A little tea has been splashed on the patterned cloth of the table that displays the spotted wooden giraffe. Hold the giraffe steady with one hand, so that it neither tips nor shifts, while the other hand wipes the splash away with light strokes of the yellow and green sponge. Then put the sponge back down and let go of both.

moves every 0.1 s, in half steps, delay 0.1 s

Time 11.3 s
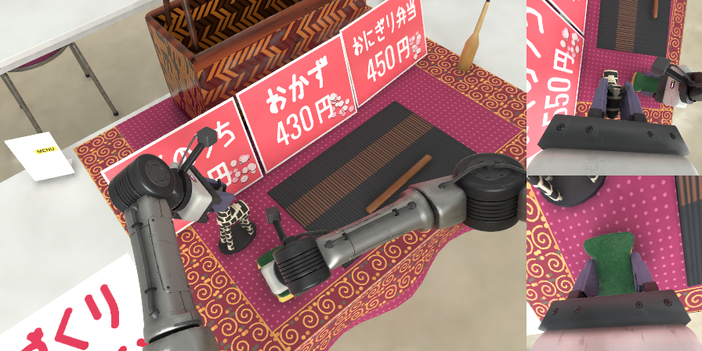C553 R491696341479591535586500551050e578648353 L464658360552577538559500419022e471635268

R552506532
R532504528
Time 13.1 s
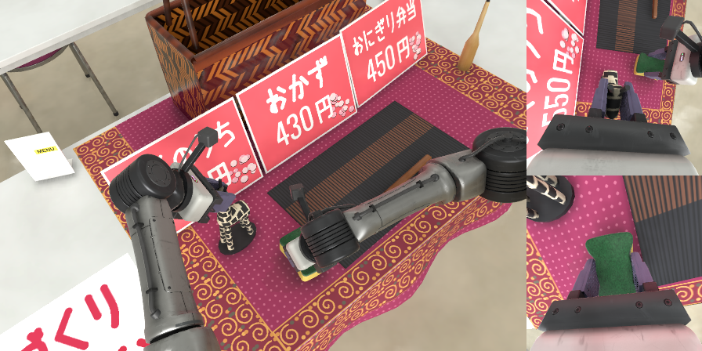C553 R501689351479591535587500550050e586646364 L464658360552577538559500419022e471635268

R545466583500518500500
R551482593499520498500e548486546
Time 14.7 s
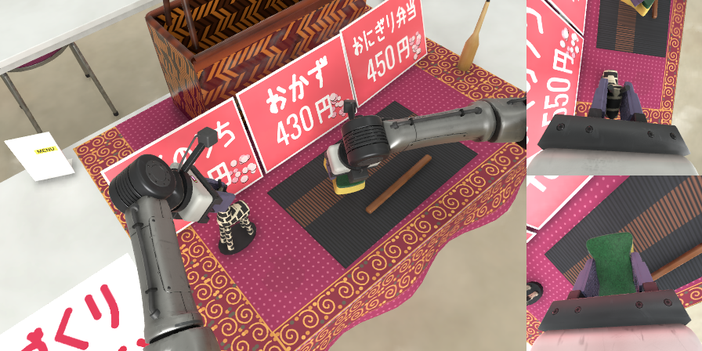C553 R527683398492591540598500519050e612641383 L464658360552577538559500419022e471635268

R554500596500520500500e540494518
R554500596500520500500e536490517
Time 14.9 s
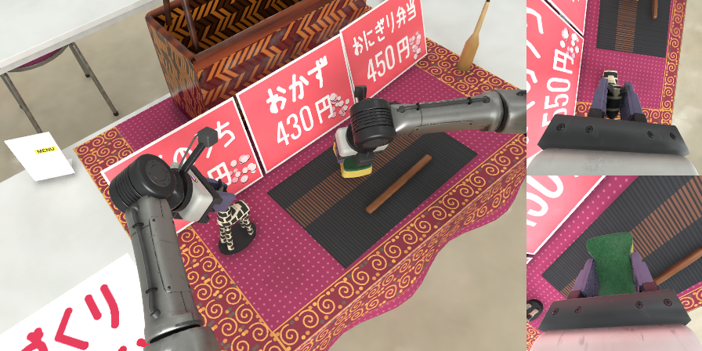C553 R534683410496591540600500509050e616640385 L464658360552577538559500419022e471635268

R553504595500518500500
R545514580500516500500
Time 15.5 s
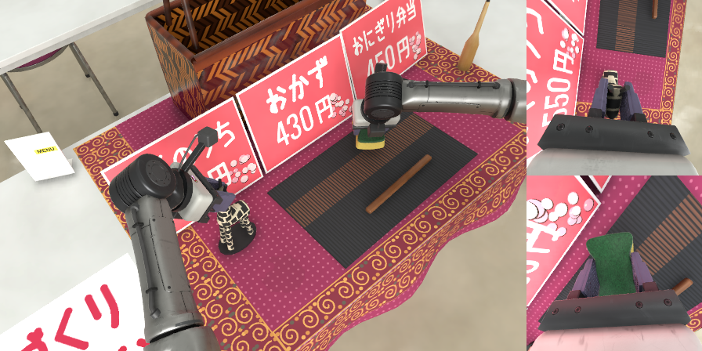C553 R543691426501591540600500499050e621642386 L464658360552577538559500419022e471635268

R500532500
R500514500
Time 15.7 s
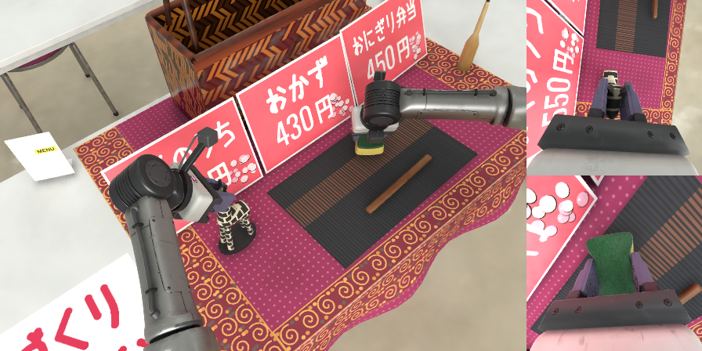C553 R543694426501591541600499499050e621644386 L464658360552577538559500419022e471635268

hold
hold
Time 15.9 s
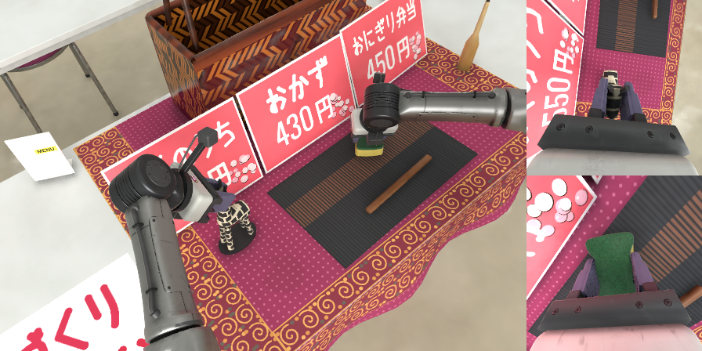C553 R543695426501591541600500499050e621644386 L464658360552577538559500419022e471635268

R500502500498500501540 L500500500500500500540
R500502500498500501540 L500500500501500502540
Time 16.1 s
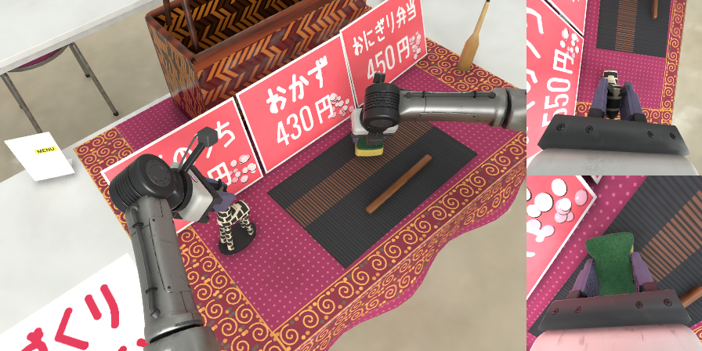C553 R543695426500591540600500499050e621645386 L464658360552577538559500419023e471635268

R502502499500500500540 L500500500501500502540
R502502499500500500540 L500500500500500500540
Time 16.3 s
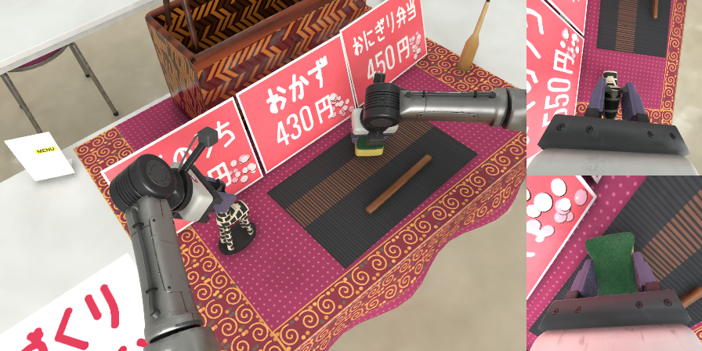C553 R543695426500591540600500499064e621645386 L464658360552577538559500419037e471635268

R500500500 L500500500500500500540
L500500500500500500540
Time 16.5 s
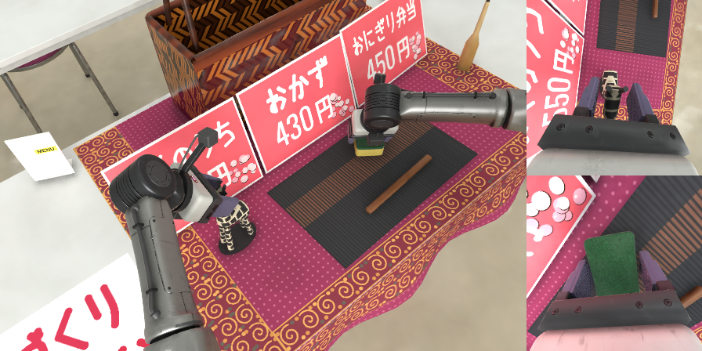C553 R543695426500592540600500499087e621645386 L464658360552577538559500419059e471635268

L500500500500500500540
hold
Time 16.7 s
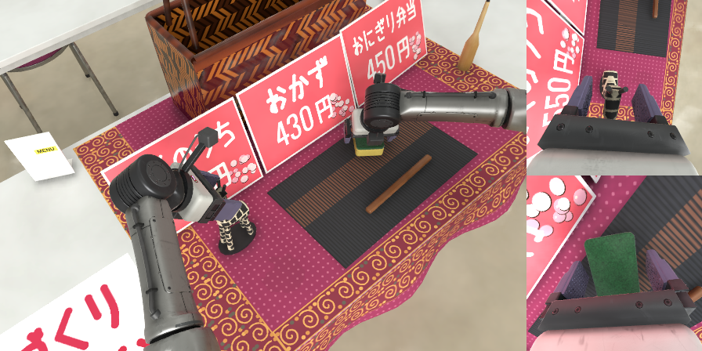C553 R543695426500592540600500499094e621645386 L464658360552577538559500419077e471635268

hold
hold
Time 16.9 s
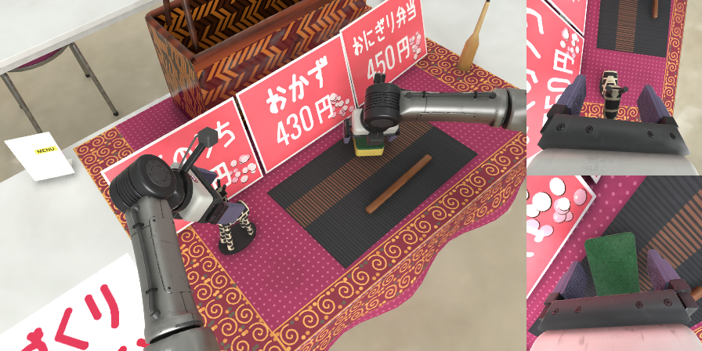C553 R543695426500592540600500499094e621645386 L464658360552577538559500419094e471635268

hold
hold
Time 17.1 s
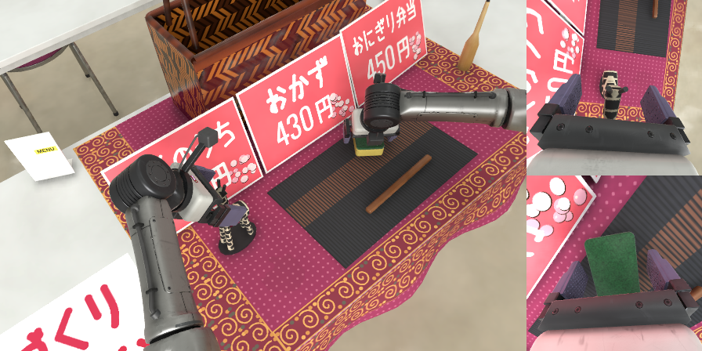C553 R543695426500592540600500499094e621645386 L464658360552577538559500419094e471635268

R500496497 L497494497
R500486494 L492484494
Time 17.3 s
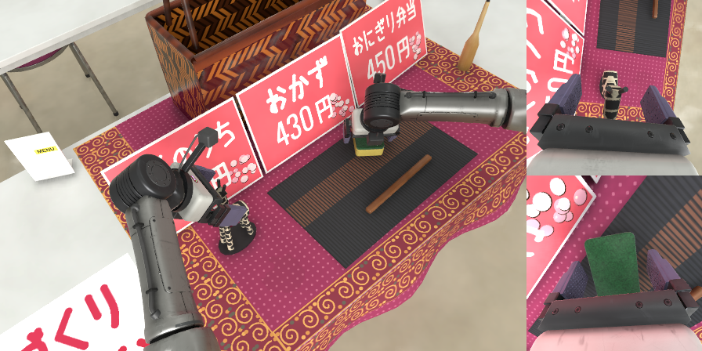C553 R543695426500592540600500499094e621645386 L464657360552577538559500419094e471635268

R499470487 L484470488
R499452480e506476510 L474456483
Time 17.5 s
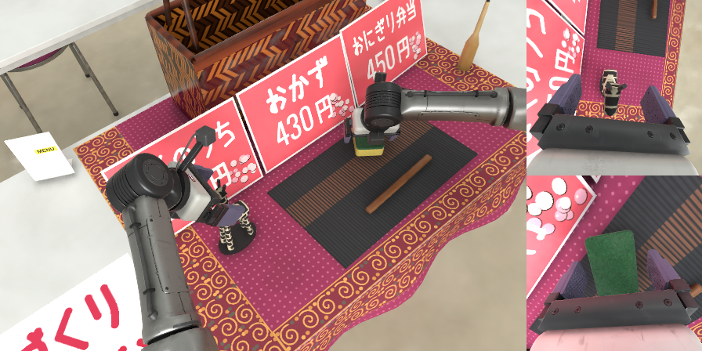C553 R543692425500592540600500499094e622644386 L463655359552577538559500419094e471634267

R499434472e506468513 L468442478
R500420466e506462513 L461432473
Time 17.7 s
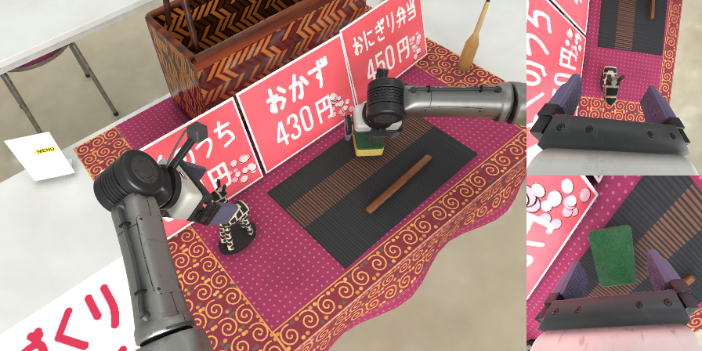C553 R543683421500591540600500499094e623640388 L458647356552577538559500419094e470631267

R498420464 L461428470
R498426467 L460426469
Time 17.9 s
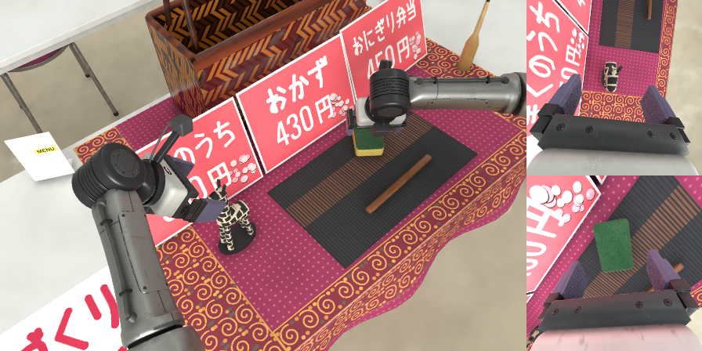C553 R543675417500591541600500499094e624636389 L454640353552577538559500419094e469626266

R499444474 L465436475
R501462483 L476454484
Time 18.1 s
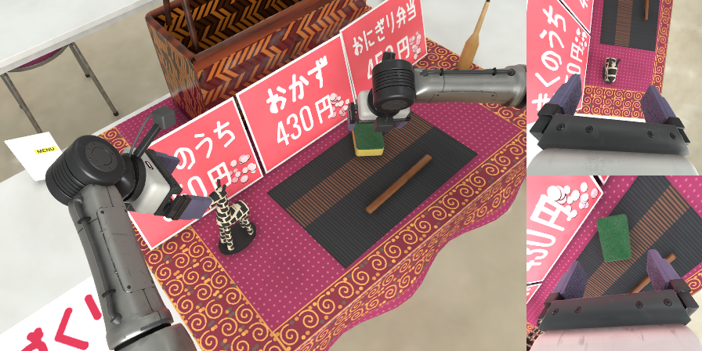C553 R543669415500591540600500499094e624634389 L450633350552577538559500419094e469622266

R501480492 L489478491
R502492496 L497492497
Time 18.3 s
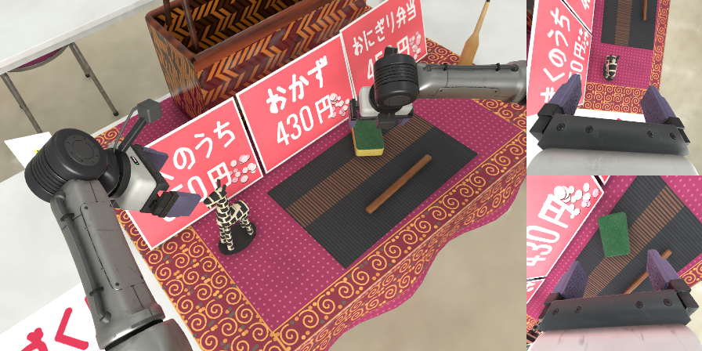C553 R543668414500591540600500499094e624633390 L450632350552577538559500419094e469620267

hold
R500500500
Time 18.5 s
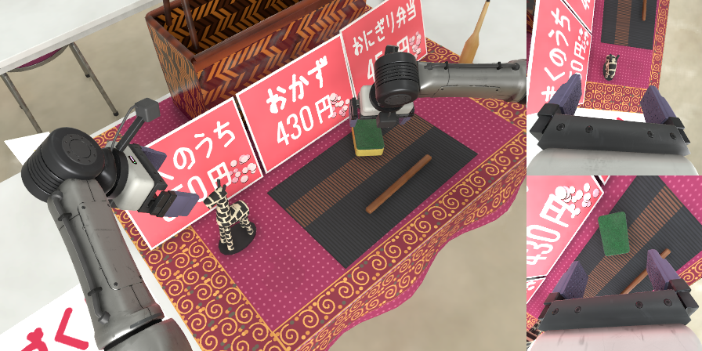C553 R543668414500592540600500499094e624633390 L450631349552577538559500419094e469620267

hold
hold
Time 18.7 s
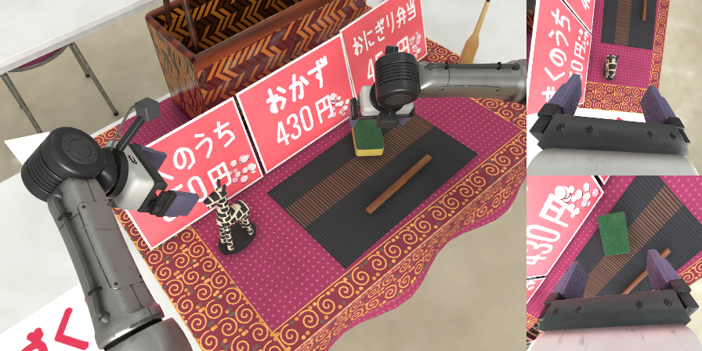C553 R543668414500592540600500499094e624633390 L450631349552577538559500419094e469620267

hold
hold
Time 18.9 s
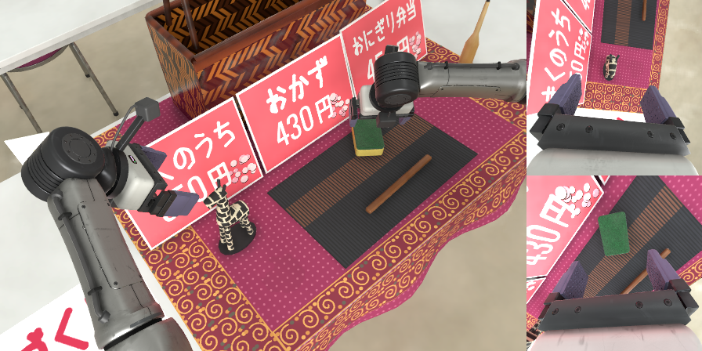C553 R543668414500592540600500499094e624633390 L450631349552577538559500419094e469620267

hold
hold
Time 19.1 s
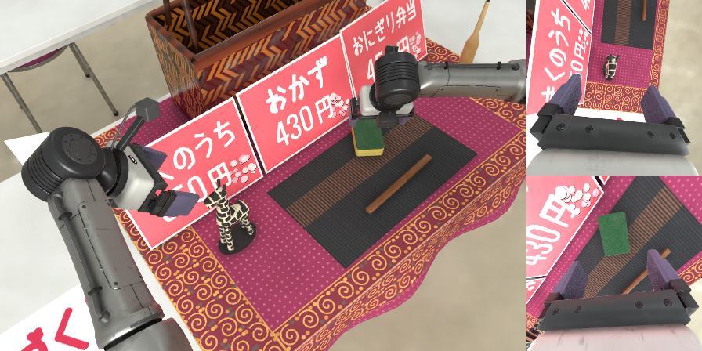C553 R543668414500592540600500499094e624633390 L450631349552577538559500419094e469620267

hold
hold
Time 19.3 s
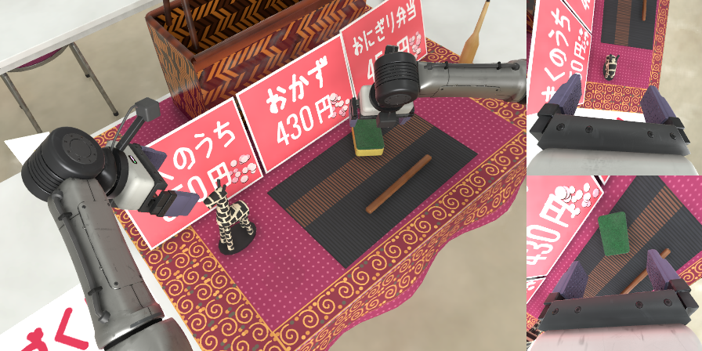C553 R543668414500592540600500499094e624633390 L450631349552577538559500419094e469620267

hold
hold
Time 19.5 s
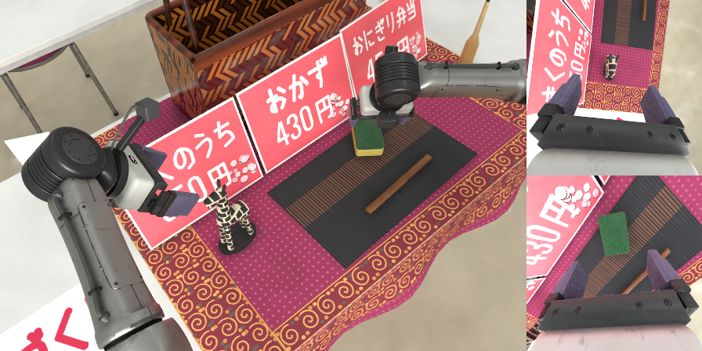C553 R543668414500592540600500499094e624633390 L450631349552577538559500419094e469620267

hold
hold
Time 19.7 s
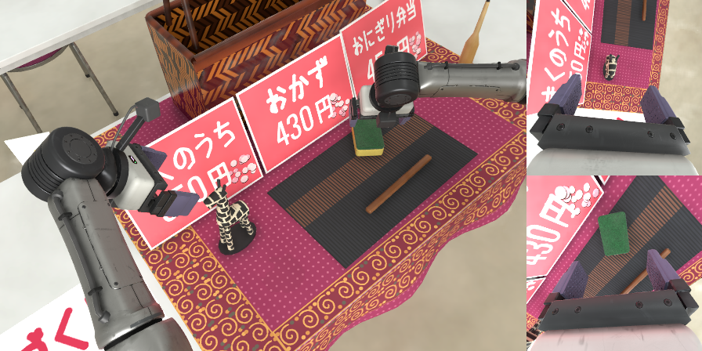C553 R543668414500592540600500499094e624633390 L450631349552577538559500419094e469620267

hold
hold
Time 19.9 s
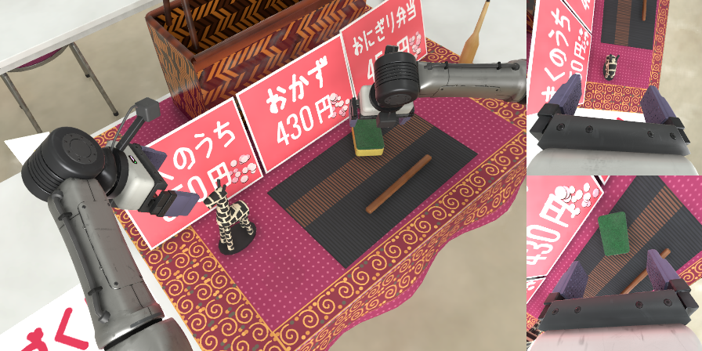C553 R543668414500592540600500499094e624633390 L450631349552577538559500419094e469620267

done
